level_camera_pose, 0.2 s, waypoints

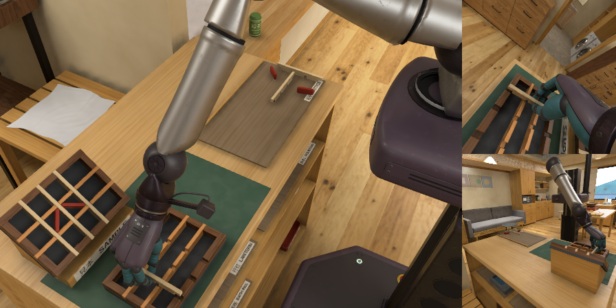R -157 760 399, 0 100 0, -50 0 -86, 5, tips 15 37 124, 24 56 126, 6 56 125, -10 42 59, -22 41 53. Base. Camera 810, 0 73 69, 100 0 0
R461690350500600500450500414005t500500500i500500500m500500500r500500500l500500500 B500500500

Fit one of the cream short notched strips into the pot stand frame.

R461690350500600499449499414000t500504498i499497499m499497499
